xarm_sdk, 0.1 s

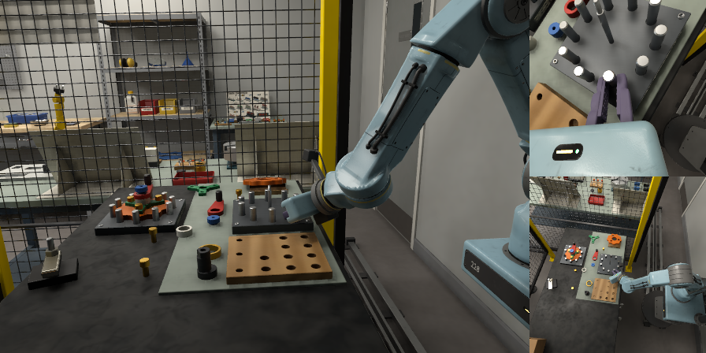R 587 -49 32, 53 -66 -54, -78 -62 -1, 13. Base. Camera 685 692 318, -5 -96 -27, -100 6 -3
arm.set_servo_cartesian([587.4, -49.2, 32.2, -179.2, -57.5, -52.3])
arm.set_gripper_position(149)
base.move(0.0, 0.0, 0.0)

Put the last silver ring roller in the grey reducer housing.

arm.set_servo_cartesian([587.4, -49.2, 32.4, -179.2, -57.6, -52.3])
arm.set_gripper_position(326)
